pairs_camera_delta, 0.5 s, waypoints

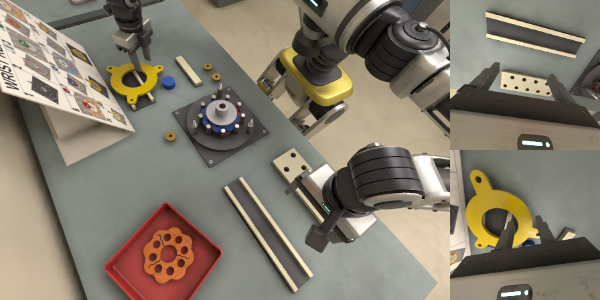R -267 -286 706, -8 45 89, 41 -80 44, 43. L 169 126 440, -8 45 89, -55 -76 34, 99. Base. Camera 566, 8 -45 -89

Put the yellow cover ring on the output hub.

R: position x=-1 y=+8 z=+15 rotation rx=+0.0 ry=-0.1 rz=+0.0 | L: position x=+0 y=+0 z=+0 | base forward=+0 left=+0 turn_left=+0.0
